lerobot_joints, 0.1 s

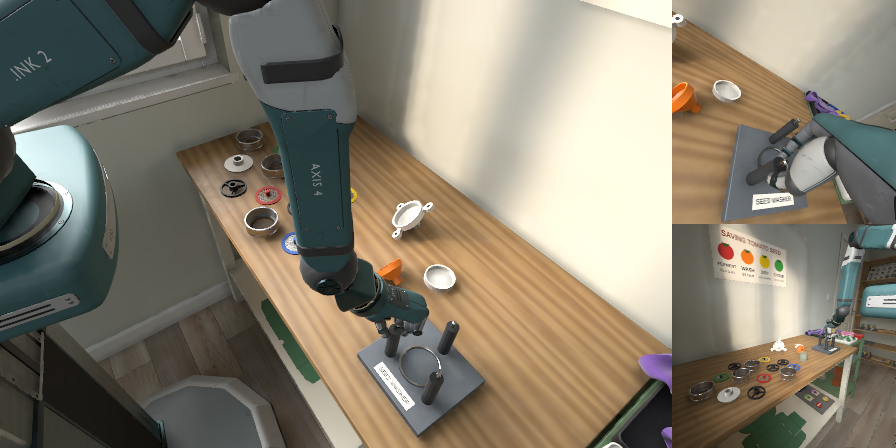R joints 24 56 120 -34 0, 499 -181 105, 0 0 -100, 91 -41 0, 8, tips 15 30 125, 16 61 125, 7 45 69. Torso joints 823. Camera 259 -436 718, 30 62 -72, 90 -43 0
{"j1.pos": 24.3, "j2.pos": 56.1, "j3.pos": 120.5, "j4.pos": -33.6, "j5.pos": -0.1, "grip.pos": 9, "thumb_x.pos": 14.7, "thumb_y.pos": 29.7, "thumb_z.pos": 124.7, "index_x.pos": 16.0, "index_y.pos": 61.2, "index_z.pos": 125.4, "middle_x.pos": 6.9, "middle_y.pos": 44.7, "middle_z.pos": 69.0, "t1.pos": 823.5}

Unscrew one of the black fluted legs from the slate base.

{"j1.pos": 24.3, "j2.pos": 56.2, "j3.pos": 120.4, "j4.pos": -33.6, "j5.pos": -0.1, "grip.pos": 0, "thumb_x.pos": 10.6, "thumb_y.pos": 41.2, "thumb_z.pos": 122.7, "index_x.pos": 20.5, "index_y.pos": 51.2, "index_z.pos": 122.4, "middle_x.pos": 6.8, "middle_y.pos": 44.8, "middle_z.pos": 68.4, "t1.pos": 823.4}
